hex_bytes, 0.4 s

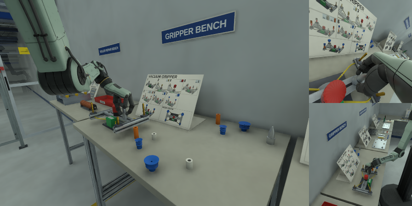R -177 244 771, 0 100 0, 99 0 -15, 20, tips 12 35 148, 32 76 150, 8 74 149, -13 51 68. Base. Camera 1193, -2 26 97, 100 7 0

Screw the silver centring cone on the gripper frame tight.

7F984F5B27FB80464C97D84274D8037F38958008018D68138007F9853800800800
